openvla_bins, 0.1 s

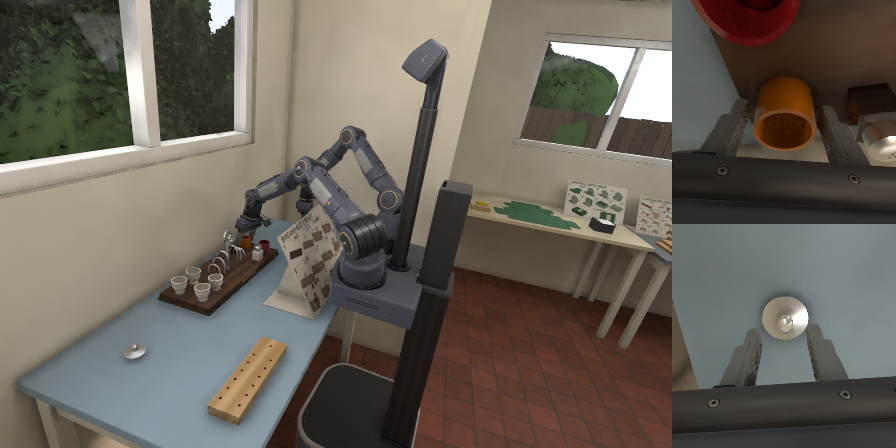R -158 -3 1719, -10 92 37, -22 34 -91, 40. L -399 72 1498, -33 81 48, -54 25 -80, 62. Base. Camera 721, 11 -92 -37

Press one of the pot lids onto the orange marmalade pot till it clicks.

128 128 128 128 128 128 93 128 128 128 128 128 128 145 128 128 128
